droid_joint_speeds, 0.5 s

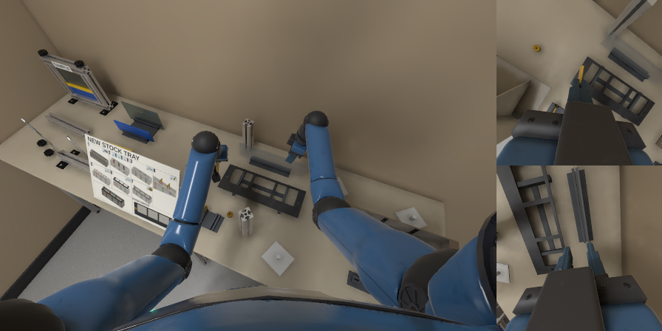R joints 7 29 69 12 -93 -67, 627 -240 149, 10 20 -97, 87 -48 -1, 30. L joints -19 18 94 -5 -88 12, 606 56 210, 42 -5 -91, -11 -99 1, 3. Torso joints 845. Base. Camera 100 -8 908, 55 -6 -83, -10 -99 0

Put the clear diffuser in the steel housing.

[-0.04, 0.16, -0.51, 0.21, 0.43, -0.07, 0.68, 0.00, 0.00, 0.01, 0.00, 0.00, 0.00, 1.00, 0.000, 0.000, 0.000, 0.000]
